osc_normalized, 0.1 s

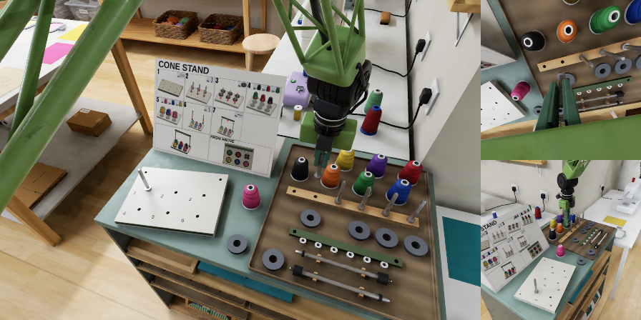R 906 -290 151, 0 0 -100, 0 -100 0, 8. Camera 408 -300 683, 62 28 -73, 35 -93 -6

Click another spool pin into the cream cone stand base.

[-0.043, 0.095, 0.025, 0.000, 0.000, 0.000, 1.00]
